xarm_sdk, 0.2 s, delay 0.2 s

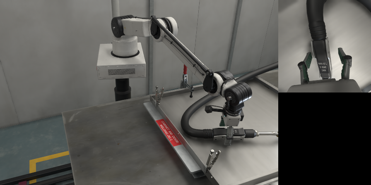R 440 -783 90, 3 24 -97, 11 96 24, 90. Base. Camera 3 -1658 840, 6 86 -51, 100 -8 -1
arm.set_servo_cartesian([440.3, -783.3, 89.7, 166.1, 0.5, 173.6])
arm.set_gripper_position(608)
base.move(0.0, 0.0, 0.0)

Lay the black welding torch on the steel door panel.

arm.set_servo_cartesian([440.1, -785.8, 114.0, 167.2, 0.6, 173.6])
arm.set_gripper_position(648)
